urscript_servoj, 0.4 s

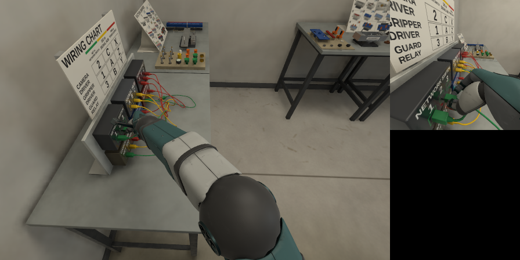R joints -87 43 76 8 55, 68 770 165, -47 45 -76, 70 71 -1, 1, tips 15 37 124, 15 61 125, 6 45 63. Torso joints 598. Base. Head 53 49. Camera -12 235 698, 40 52 -75, 79 -61 0
servoj([-1.5135, 0.7551, 1.3237, 0.1446, 0.9662])
rq_move(253)
set_thumb([0.015, 0.037, 0.124])
set_index([0.015, 0.061, 0.125])
set_middle([0.006, 0.045, 0.063])
set_torso([0.598])
set_base([0.000, 0.000, 0.0000])
set_head([0.9184, 0.8491])

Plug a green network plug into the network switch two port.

servoj([-1.5209, 0.7645, 1.3095, 0.1518, 0.9835])
rq_move(255)
set_thumb([0.020, 0.071, 0.105])
set_index([0.023, 0.023, 0.103])
set_middle([0.006, 0.044, 0.064])
set_base([0.000, 0.000, 0.0007])
